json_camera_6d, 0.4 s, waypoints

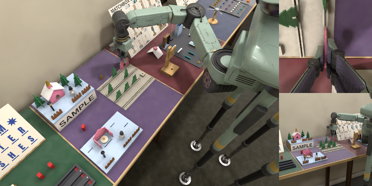R -87 -186 1056, 0 58 82, -79 -51 36, 2. Base. Camera 827, 0 -58 -82
{"arm": {"position": [-0.087, -0.186, 1.056], "rotation": [-0.618, 0.639, -0.457, -0.786, -0.506, 0.355], "gripper": 0.002}, "base": [0.000, 0.000, 0.000]}

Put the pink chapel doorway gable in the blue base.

{"arm": {"position": [-0.088, -0.241, 0.956], "rotation": [-0.618, 0.639, -0.458, -0.786, -0.506, 0.355], "gripper": 0.000}, "base": [0.000, 0.000, 0.000]}
